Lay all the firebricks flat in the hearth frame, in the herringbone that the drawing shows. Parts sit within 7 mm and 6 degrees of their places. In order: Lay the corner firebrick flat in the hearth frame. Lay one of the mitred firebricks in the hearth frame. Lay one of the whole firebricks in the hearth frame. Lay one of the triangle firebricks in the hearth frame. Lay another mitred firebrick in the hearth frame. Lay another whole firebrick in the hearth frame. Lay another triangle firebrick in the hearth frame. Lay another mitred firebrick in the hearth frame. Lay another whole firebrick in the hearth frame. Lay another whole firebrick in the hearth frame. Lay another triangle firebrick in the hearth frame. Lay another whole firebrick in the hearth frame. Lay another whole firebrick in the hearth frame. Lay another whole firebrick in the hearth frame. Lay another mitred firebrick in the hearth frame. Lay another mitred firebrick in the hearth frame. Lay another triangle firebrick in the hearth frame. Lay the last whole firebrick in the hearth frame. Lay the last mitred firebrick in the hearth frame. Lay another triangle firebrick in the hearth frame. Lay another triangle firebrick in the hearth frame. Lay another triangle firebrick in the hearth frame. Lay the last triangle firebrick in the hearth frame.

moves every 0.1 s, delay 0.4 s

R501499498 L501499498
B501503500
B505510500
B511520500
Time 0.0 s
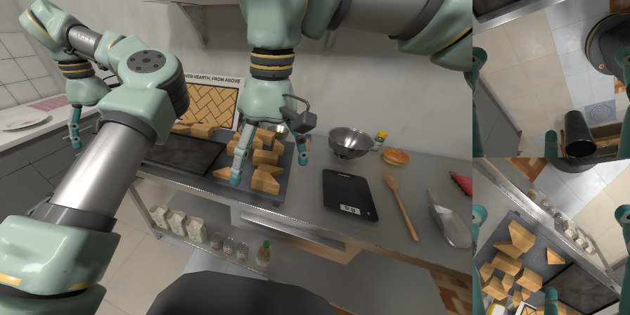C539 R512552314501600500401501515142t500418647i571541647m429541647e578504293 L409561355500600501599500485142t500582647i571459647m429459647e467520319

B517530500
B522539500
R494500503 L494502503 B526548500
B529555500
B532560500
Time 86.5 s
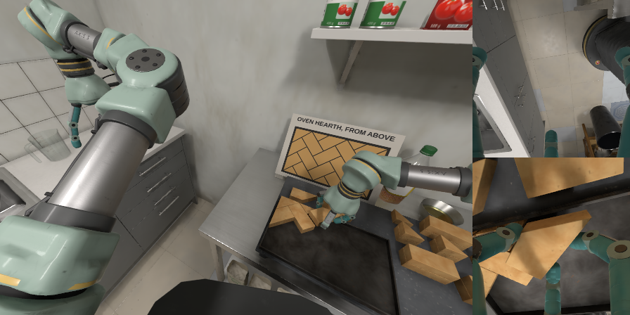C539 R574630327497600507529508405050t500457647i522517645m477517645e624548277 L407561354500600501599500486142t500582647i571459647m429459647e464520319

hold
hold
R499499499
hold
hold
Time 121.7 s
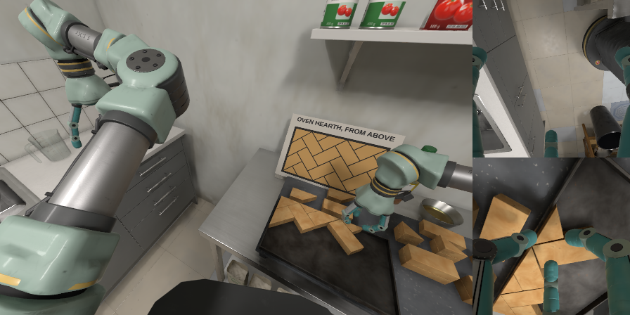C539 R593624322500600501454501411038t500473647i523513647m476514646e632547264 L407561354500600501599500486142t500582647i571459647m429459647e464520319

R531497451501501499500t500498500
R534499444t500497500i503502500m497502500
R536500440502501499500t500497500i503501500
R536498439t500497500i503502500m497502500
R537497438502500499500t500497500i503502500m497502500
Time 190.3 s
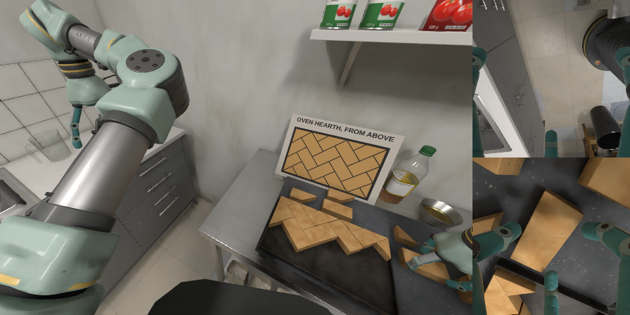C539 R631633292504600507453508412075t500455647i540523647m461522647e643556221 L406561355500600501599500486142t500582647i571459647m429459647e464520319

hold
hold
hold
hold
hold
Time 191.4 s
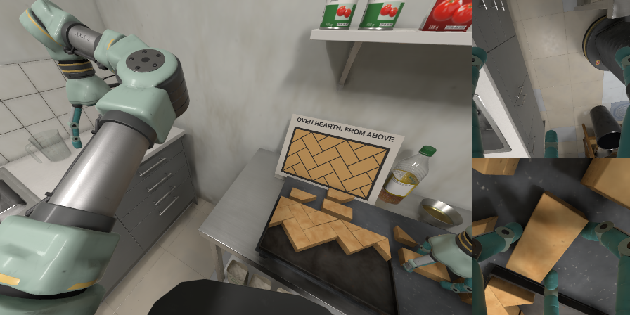C539 R631637293504600507453508412068t500458647i536521647m463521647e643557222 L406561355500600501599500486142t500582647i571459647m429459647e464520319

hold
Rt500513497i490492497m509492497
hold
hold
hold
hold
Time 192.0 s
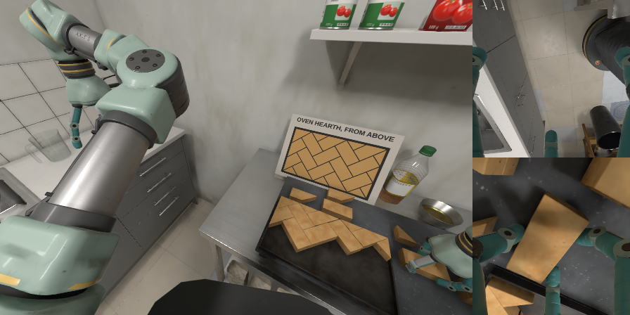C539 R631637292504600507453508412057t500459647i528520645m472519645e643557222 L406561355500600501599500486142t500582647i571459647m429459647e464520319

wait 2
R499495499
R499490500
R499483500
R499475500
R499466500
R498459499501499500500
R492461500500495500500
R484467500500489500500
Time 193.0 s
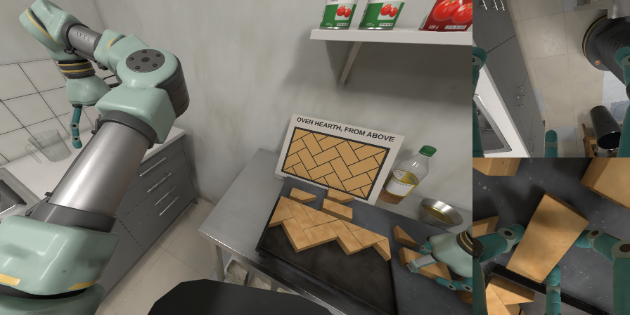C539 R631635293504600507453508412055t500459646i527519645m473519645e643556222 L406561355500600501599500486142t500582647i571459647m429459647e464520319

R474479501500483500500
R467489502500479500500
R462495502500477500500e500493516 Le500500500
R460498503500475500500
R459499503500475500500
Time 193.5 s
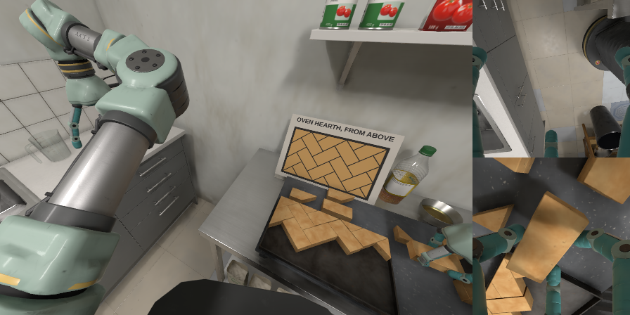C539 R630623293503600507456508411055t500459646i526519645m473519645e643555220 L406561355500600501599500486142t500582647i571459647m429459647e464520319

R459499502500475500500
R461501502500477500500
R463501501500478501500
R467501502500480501500
R470500502500481501500i495492498m505492498
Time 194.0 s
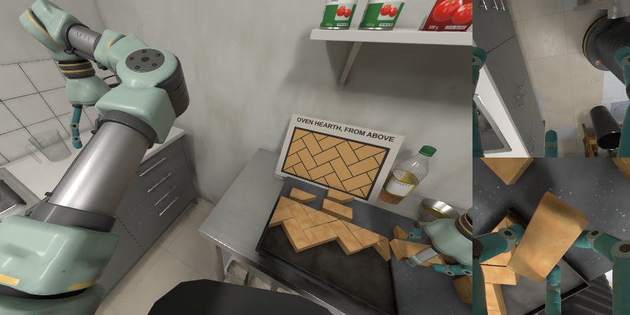C539 R616621294501600508486508401055t500459646i526519645m473519645e643553226 L406561355500600501599500486142t500582647i571459647m429459647e464520319

R473500502500483500500
R476500501500485500500
R480504500500488500500
R484508500501490500500
R489511499
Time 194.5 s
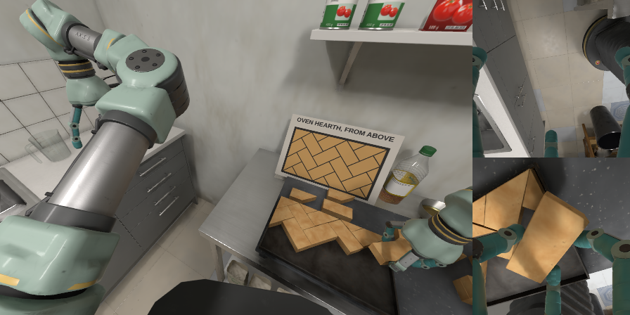C539 R603622295498600508514508401055t500459646i526519645m473519645e642552233 L406561355500600501599500486142t500582647i571459647m429459647e464520319

R493511499
R496509499
R498506499
hold
hold
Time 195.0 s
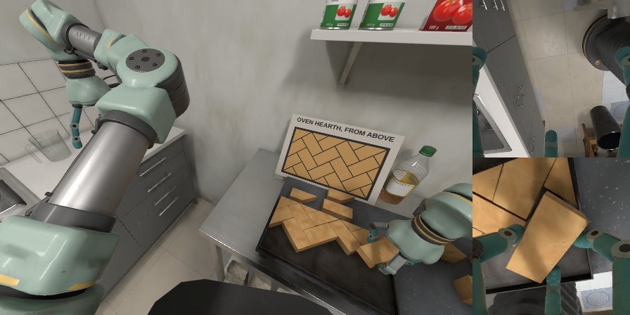C539 R598625295497600508527508404055t500459646i526519645m473519645e642552237 L406561355500600501599500486142t500582647i571459647m429459647e464520319

hold
Ri496491498
hold
hold
R499499499i494493498m506493498
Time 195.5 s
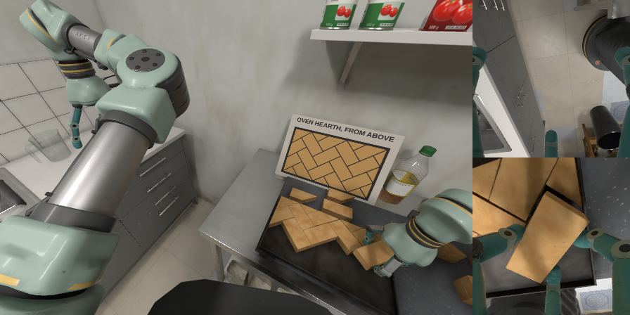C539 R597628295497600508528508404055t500459646i526519645m473519645e641553238 L406561355500600501599500486142t500582647i571459647m429459647e464520319

R499501499499500500500
R499503499e498497507
R498504499
R499503500
R499502500
R500502501
R500502501
R500502502
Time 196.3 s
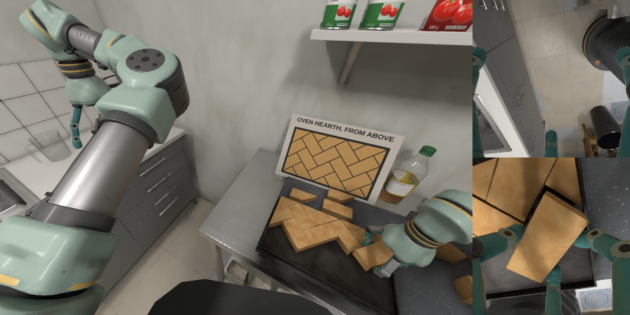C539 R597629295497600507528507404055t500459646i526519645m474519645e641552239 L406561355500600501599500486142t500582647i571459647m429459647e464520319

R499501501
R499500500
hold
R499499498
hold
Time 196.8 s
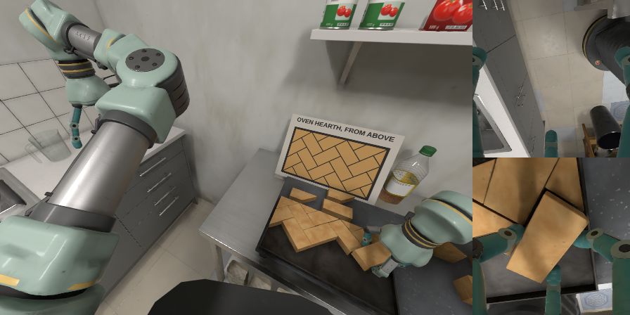C539 R597631296497600507528507404054t500459646i526519645m474519645e641552240 L406561355500600501599500486142t500582647i571459647m429459647e464520319

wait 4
R499498499
R499499499t500510498i496494498m504495498
Rt500503500i499498500m501498500
Rt500499500i501500500m499500500
Rt500498500i502501500m498501500
Rt500497500i503502500m497501500
Rt500495499i508504500m492504500
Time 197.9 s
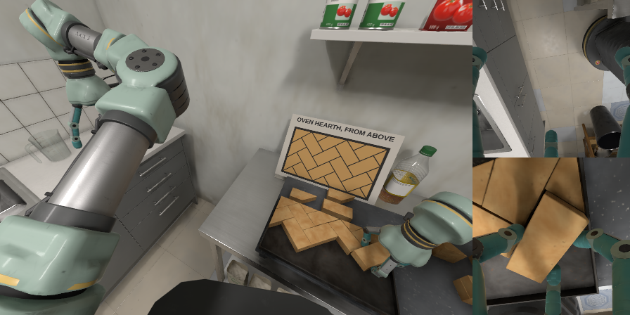C539 R597632296497600507528507404055t500459646i526519645m474519645e641553240 L406561355500600501599500486142t500582647i571459647m429459647e464520319

Rt500495500i511504501m489504501
Rt500498500i510503501m490503501
Ri507501501
Rm497500501
Rm498500500
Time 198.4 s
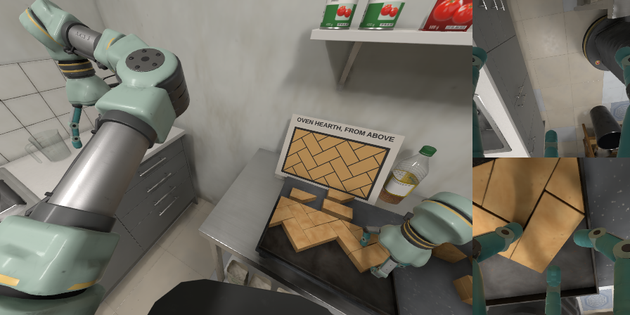C539 R597632296497600507528507404066t500454646i531522646m469522645e641553240 L406561355500600501599500486142t500582647i571459647m429459647e464520319

hold
Ri501500500m499500500
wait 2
R499496499
R499494499
R499488499
R500484499
R500481499
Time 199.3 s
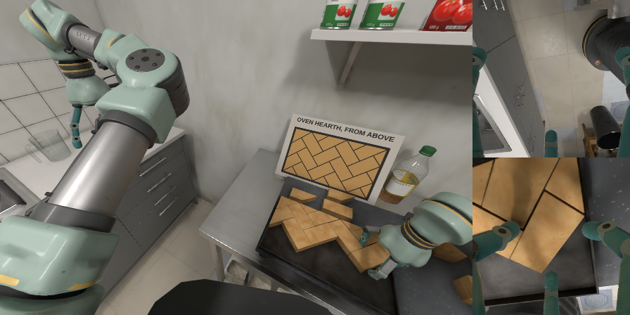C539 R597632296497600507528507404078t500453647i540524647m459524646e641553240 L407561355500600501599500486142t500582647i571459647m429459647e464520319

R500482499
R499485499
R499489499
hold
hold
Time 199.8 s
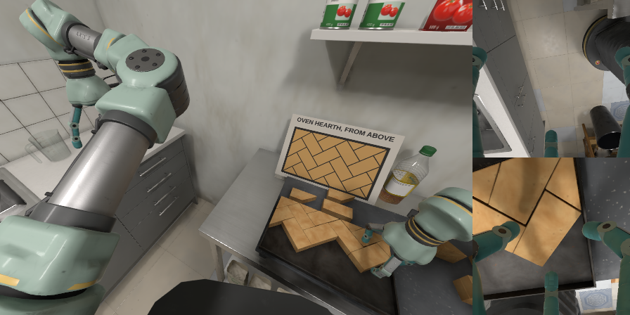C539 R598627296497600507528508404078t500453647i540524647m459524646e641551238 L407561355500600501599500486142t500582647i571459647m429459647e464520319

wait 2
R499493499
R501488498501501500500
R508482496501503500500
R518480492501506500500
R532483487500511500500
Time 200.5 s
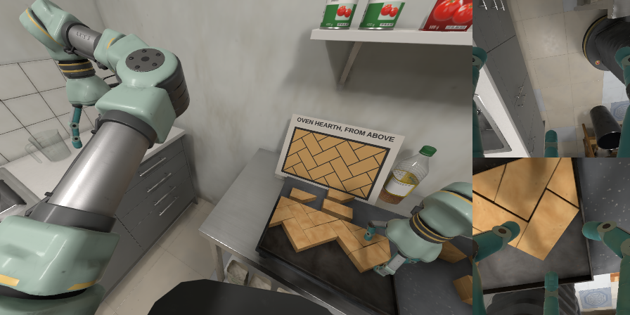C539 R598625296497600507528507404078t500453647i540524647m459524646e642551238 L407561355500600501599500486142t500582647i571459647m429459647e464520319

R544489482500515500500
R554494477500519500500
R560497472500521499500
R564498470500523499500
R565498470500523499500t500501500i499499500m501499500
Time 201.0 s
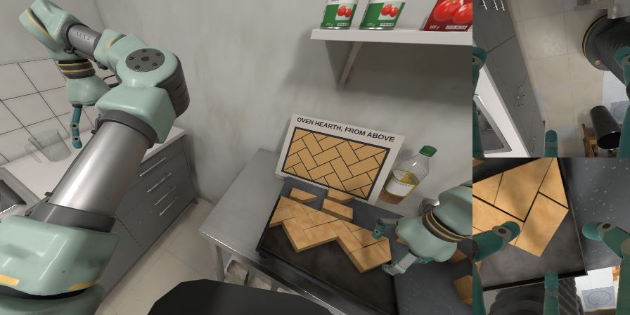C539 R604619294497600508521508403078t500453647i540524647m459524646e643551229 L407561355500600501599500486142t500582647i571459647m429459647e464520319

R562498471500522500500i500499500
R558499472499521500500e495513469
R554499474499519499500e495512475
R551500476500518499500
R546499479500516499500
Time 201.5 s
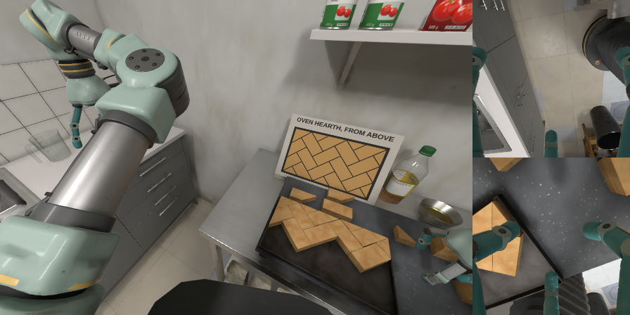C539 R624618286499600509497509400078t500453647i540524647m459524646e642556213 L407561355500600501599500486142t500582647i571459647m429459647e464520319

R541499481500514500500
R533502485500511500500
R526505488500509499500
R517510492500506499500
R510512495
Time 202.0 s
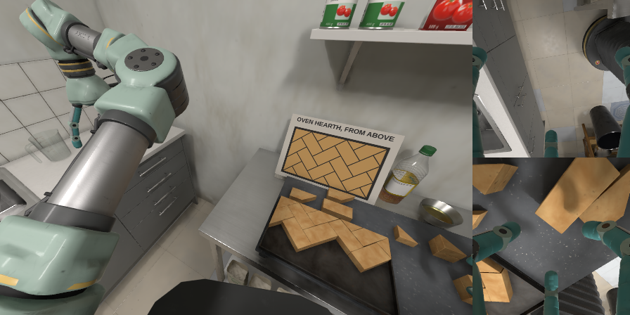C539 R649622280501600508472508404077t500454647i540523647m460523646e645564205 L412565360500600501599500485142t500582647i571459647m429459647e469523324

R504511497
R501508499
hold
hold
hold
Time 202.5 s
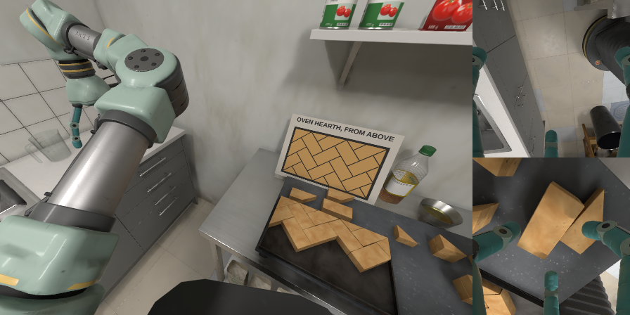C539 R660625276502600508461508408077t500454647i540523647m460523646e644565203 L412565360500600501599500485142t500582647i571459647m429459647e468523324

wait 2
R499500499
R499502499500501500500
R500504499
R500505499
R500506499
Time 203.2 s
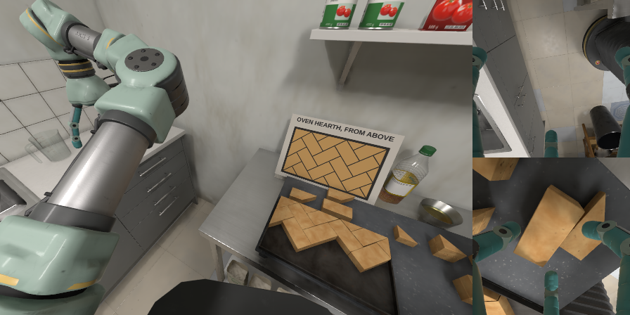C539 R660627276503600508461508408077t500454647i540523647m460523646e644565203 L412565360500600501599500485142t500582647i571459647m429459647e469523324

R500506499
R500506499
R499506499
R499506499
R498505499
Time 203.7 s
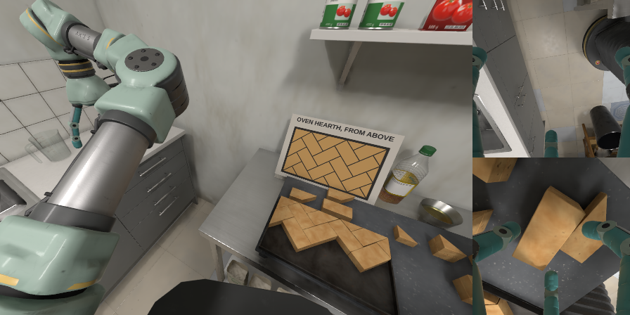C539 R660629276503600508460508409077t500454647i540523647m460523646e644565203 L412565360500600501599500485142t500582647i571459647m429459647e469523324

R498505499
R499505499
hold
R499501499
hold
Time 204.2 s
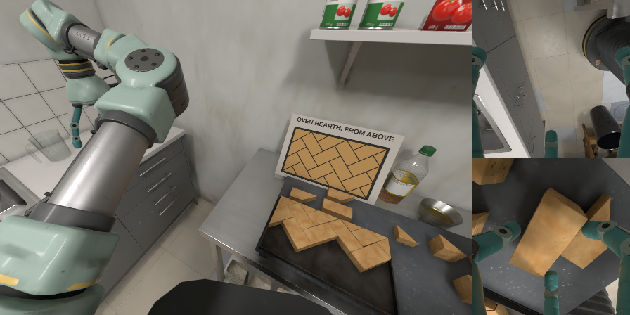C539 R660632276503600508460508409077t500454647i540523647m460523646e644565203 L412565360500600501599500485142t500582647i571459647m429459647e469523324

hold
Rt500504500i496498500m504498500
Rt500512500i489494500m510494500
Rt500512500m510494500
Rt500501500i499500500m501500500
Rt500503499i497497499m503497499
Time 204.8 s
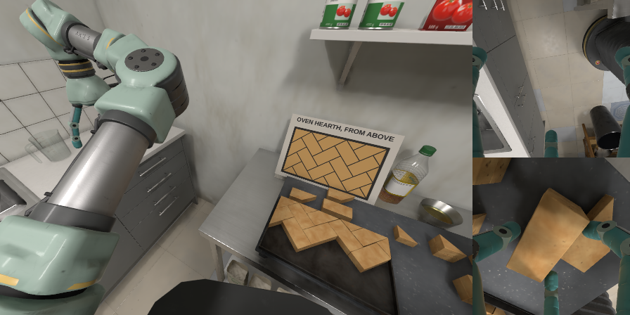C539 R656630273502600508461508408077t500454647i540523647m460523646e640562201 L406561355500600501599500486142t500582647i571459647m429459647e463520320

Rt500507497i492494497m507494497
Rt500510497i490493496m510493496
Rm509494497
Rt500513498i491493498m509493498
hold
hold
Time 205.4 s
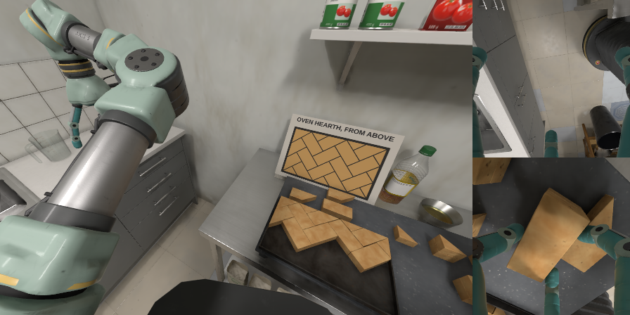C539 R656630273502600508461508408061t500459647i531520646m469520646e640562200 L406561355500600501599500486142t500582647i571459647m429459647e463520319

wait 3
R498494499
R498489499
R498482499e500502501
R498475499500501500500
R491470500500503500500
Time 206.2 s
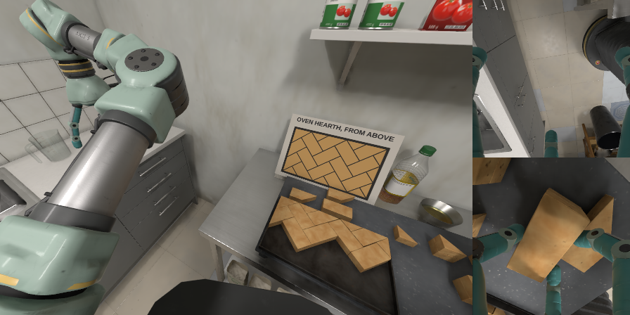C539 R656630273502600508461508408055t500459647i526520645m473519645e640562200 L406561355500600501599500486142t500582647i571459647m429459647e463520319

R481469503500505500500
R464475508500510500500
R450485513500514500500
R437493518500519500500
R429498521500521500500
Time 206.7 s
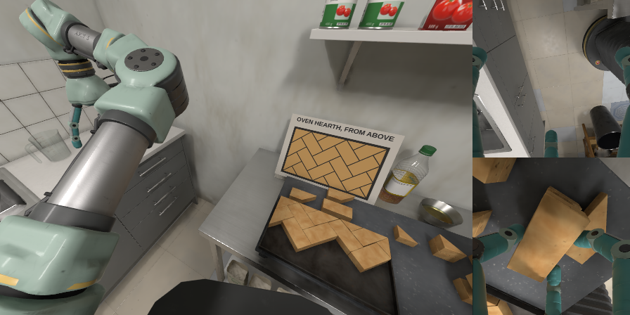C539 R655625273502600508460508409055t500460647i526520645m473520645e640562200 L406561355500600501599500486142t500582647i571459647m429459647e463520319

R426500521500522500500
R426502520500523500500
R426503521500523501500
R425503523500523501500e503476564 Le500501501
R425502523500523501500e499474573
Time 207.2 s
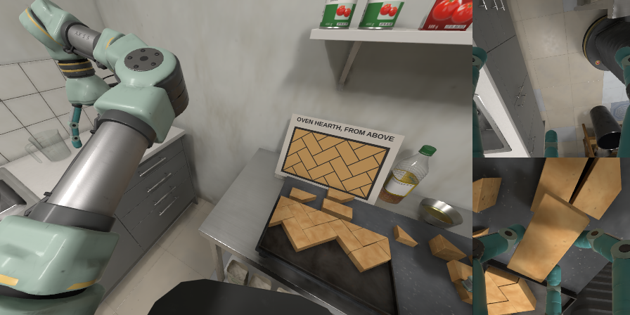C539 R643623282504600507444508418055t500460647i526520645m473520645e645563207 L412565360500600501599500485142t500582647i571459647m429459647e468523324

R427501522500523500500e495474577
R431501520500522500500e491478575
R435501518500521501500e486484573
R440501516501519501500e482490569
R445501514501517501500e479494564
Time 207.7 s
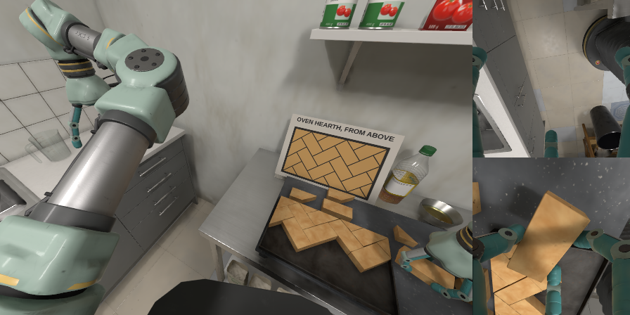C539 R609621288506600505422508438055t500460647i526520645m473520645e642551229 L406561355500600501599500486142t500582647i571459647m429459647e464520320

R450501513501515500500
R456502512500514500500
R463503511500512500500
R471506509500509501500
R480510507500506501500
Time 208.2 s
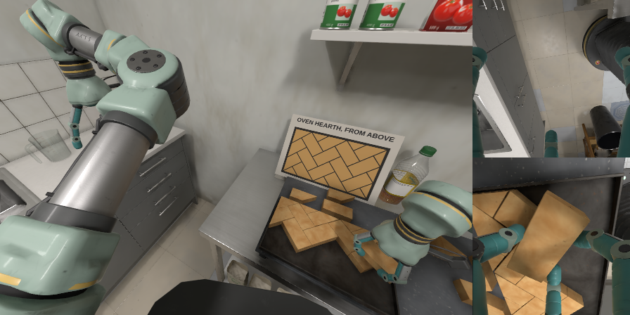C539 R586623295507600504409508460054t500460647i526520645m474520645e637547254 L407562355500600501599500486142t500582647i571459647m429459647e464520319

R489512504
R495510501
R498507500
hold
hold
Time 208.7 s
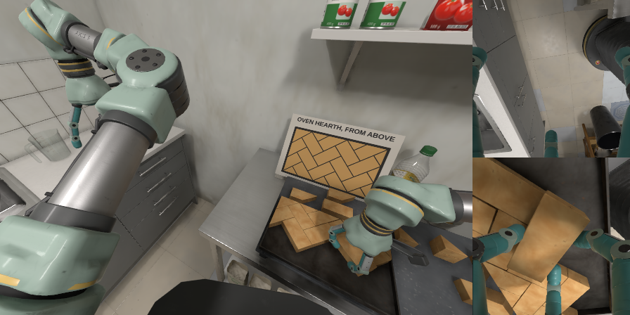C539 R575625299507600502404507472054t500460647i526520645m474520645e631548266 L407561354500600501599500486142t500582647i571459647m429459647e464520319

hold
hold
R499498499501500499500
R499500500
R498501500
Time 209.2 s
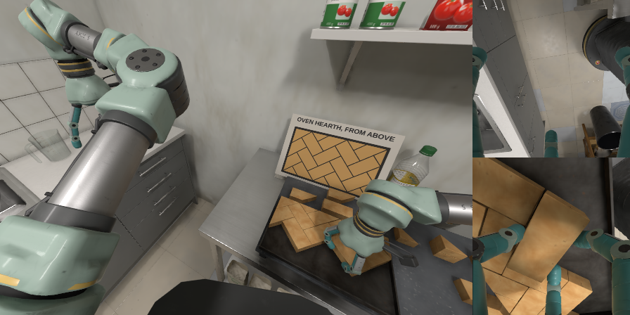C539 R574628299507600502404507473054t500460647i526520645m474520645e631550267 L407561354500600501599500486142t500582647i571459647m429459647e464520319

R498503500
R498504500
R499503500
R499503501
R500502501
R500502502
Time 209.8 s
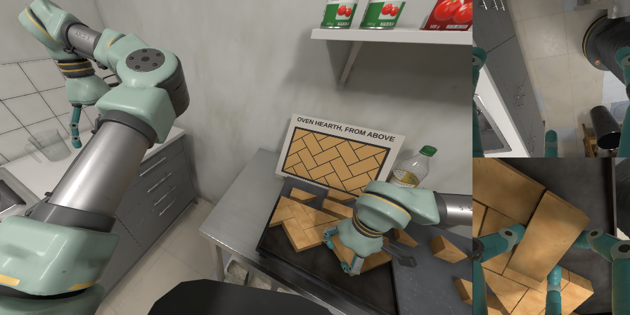C539 R574629300507600503404508473054t500460647i526520645m474520645e631550268 L407561354500600501599500486142t500582647i571459647m429459647e464520319

R500502501
R500502500
hold
hold
hold
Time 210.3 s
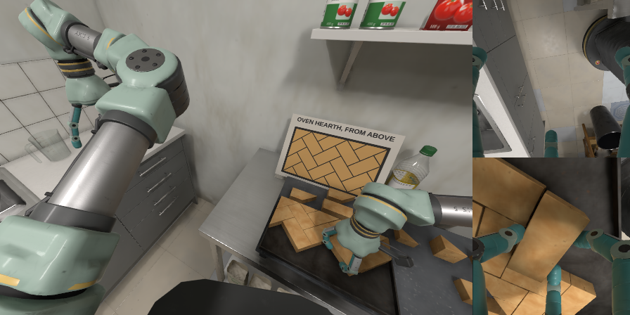C539 R574631300507600503404508473054t500460647i526520645m474520645e630551268 L407561354500600501599500486142t500582647i571459647m429459647e464520319

hold
R499499499t500506499i498496499m502496499
Rt500501500i500500501m501500500
Rt500499500i501501500m499501500
Rt500497500i503501500m497501500
Rt500496500i504501500m496501500
Rt500494500i510504501m490503501
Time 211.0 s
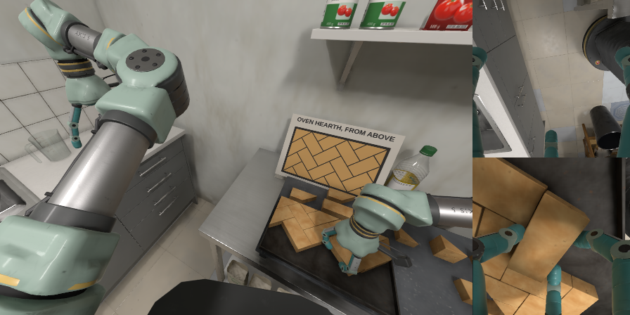C539 R574632301507600503404508473055t500459647i526520645m474520645e630552268 L407561354500600501599500486142t500582647i571459647m429459647e464520319

Rt500498500i510503501m491502501
Rm492501501
Ri505500500
hold
Rm498500500
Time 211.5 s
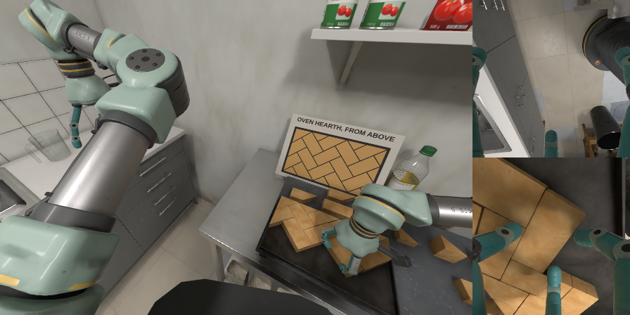C539 R574632301508600503404508473068t500454647i533523646m467522646e630552268 L407561354500600501599500486142t500582647i571459647m429459647e464520319

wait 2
R499496499
R499493498
R499487498
R499483498
R499481498
R499483498
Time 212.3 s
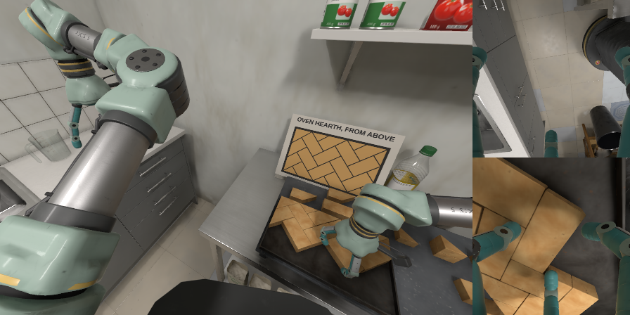C539 R574631301508600503404508473075t500454647i539523647m461523646e630552268 L407561355500600501599500486142t500582647i571459647m429459647e464520319

R499487498
R499491499
R499494499
hold
hold
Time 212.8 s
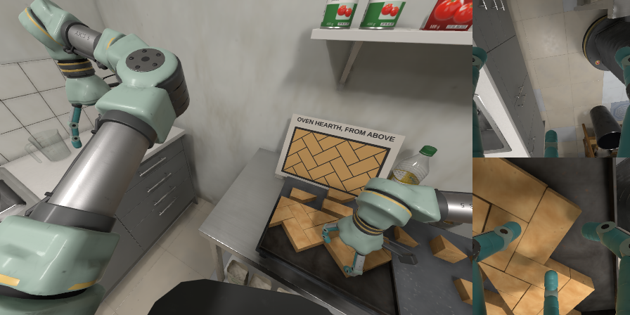C539 R574627301507600503404508473075t500454647i539523647m461523646e631549267 L407561354500600501599500486142t500582647i571459647m429459647e464520319

hold
hold
R499494499
R499489500500501500500e499492501
R500485502500504500500e500490500
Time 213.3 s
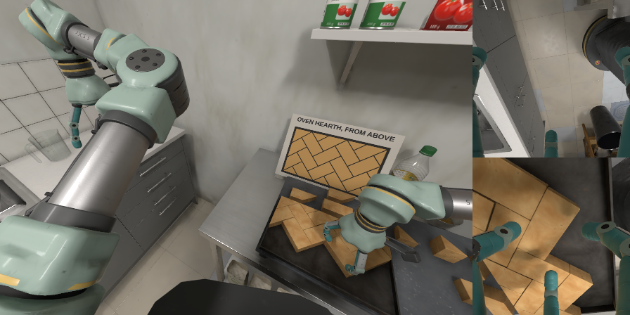C539 R574624301508600503404508473075t500454647i539523647m461523646e631548267 L407561355500600501599500486142t500582647i571459647m429459647e464520319

R501484504500508500500e499490501
R502489508500513500500
R503494511500517500500
R504497514500521500500
R505499516500524500500
R506498517500525500500
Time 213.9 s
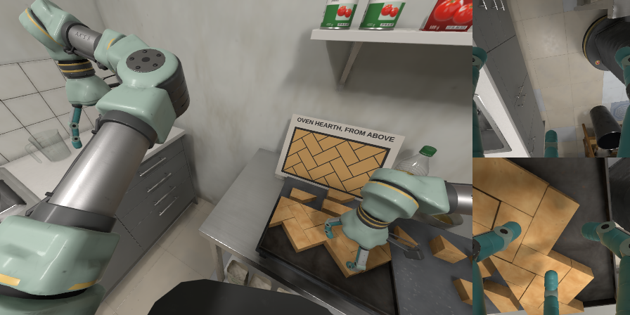C539 R574621302508600502403508479075t500454647i539523647m461523646e631546267 L407561354500600501599500486142t500582647i571459647m429459647e464520319

R507498517500526500500
R507498517500526500500
R507498516501526500500
R507498516501526500500
R508498516500526500500
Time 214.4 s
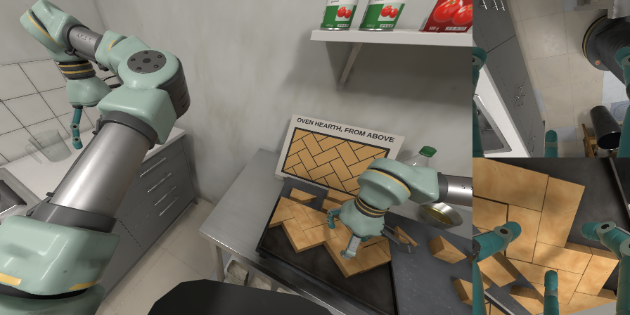C539 R577621308508600500401508508075t500454647i539523647m461523646e630547268 L407562355500600501599500486142t500582647i571459647m429459647e464520319

R507499516500527500500
R507499516500527500500e495502508
R506500516500526500500
R506500515500526500500
R506500515500526500500
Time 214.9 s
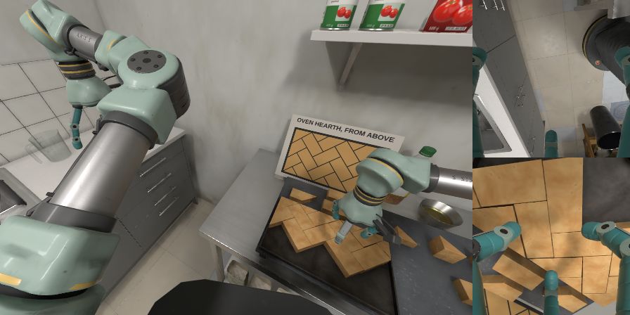C539 R580620314507600497409508540075t500454647i539523647m461523646e629549270 L407562354500600501599500486142t500582647i571459647m429459647e464520319

R506499515501526500500
R506499516501526500500
R506499516501526500500
R507499516500527500500
R507498516500527500500
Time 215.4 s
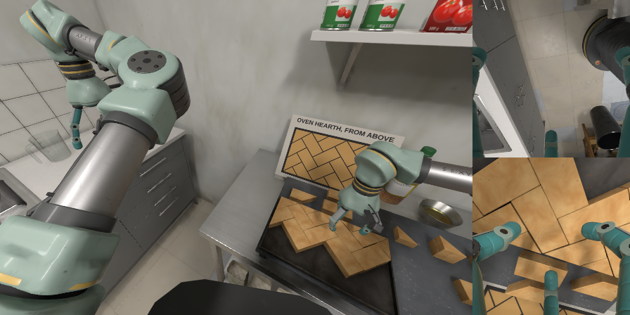C539 R583621320506600495425508566075t500454647i539523647m461523646e628550272 L407562354500600501599500486142t500582647i571459647m429459647e464520319

R507498517500526500500
R506498518500526500500
R506498518500526500500e493513511
R506498517500526500500e493527509 Le498501500
R506498516500526500500e492540509
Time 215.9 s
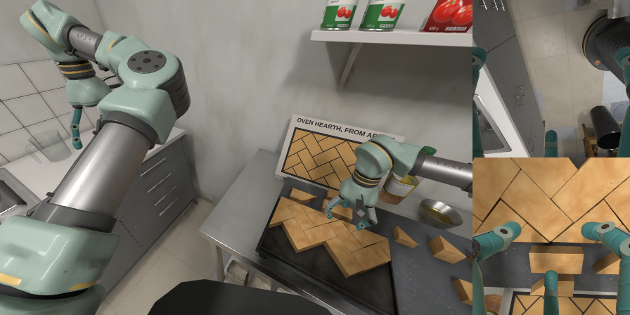C539 R586621326504600494452507587075t500454647i539523647m461523646e627552273 L407562354500600501599500486142t500582647i571459647m429459647e464520319

R506499516500526500500e490547509
R507499515500527500500e488547509
R508500514500527499500e486544509
R507500513500527499500e485539509
R506500513500526500500e483535510
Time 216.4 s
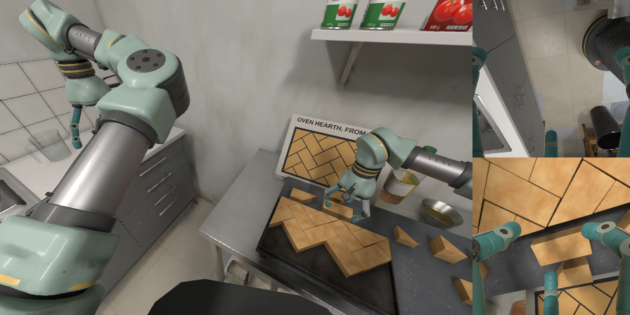C539 R588620333501600492486508599075t500454647i539523647m461523646e625561276 L407561354500600501599500486142t500582647i571459647m429459647e464520319

R505500513500525500500e483529511
R505499513500523500500e483524511
R505499512500520500500e484518512
R504499510500515500500e486512510
R504502509499511501500
